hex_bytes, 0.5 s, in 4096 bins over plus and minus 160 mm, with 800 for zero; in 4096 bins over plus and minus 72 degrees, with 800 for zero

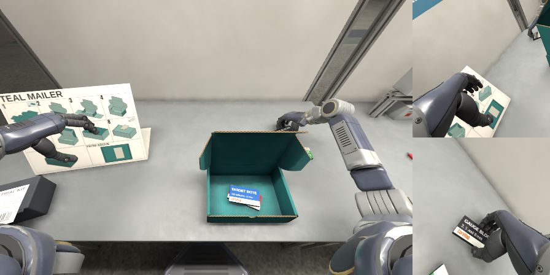R 374 525 496, 0 100 0, -42 0 91, 48, tips 16 17 124, 21 79 125, 4 80 125, -13 79 122, -28 79 110. L -328 312 251, 15 94 31, -40 34 -85, 68, tips 15 -5 124, 21 -88 125, 4 -89 125, -12 -89 122, -27 -89 109. Base. Head 0 49. Camera 1399, 0 75 66, 100 0 0

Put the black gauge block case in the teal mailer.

8027F962A800800800AB97FA83B7EB8017B67FA8007C47F97FF7F27FB8017CC8008007FC803800800800492800800800800800800800800800800800800800800800800800800800800
